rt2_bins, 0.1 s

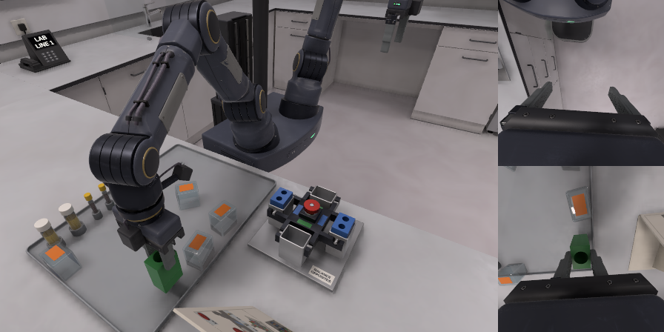R 253 -682 1016, 0 0 -100, 99 11 0, 34. L 356 124 1226, 0 0 -100, 0 100 0, 110. Base. Camera 584 -817 1471, -50 60 -62, 78 63 -2

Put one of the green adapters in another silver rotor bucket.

0 128 129 136 128 128 135 192 128 128 128 128 128 128 0 128 128 128
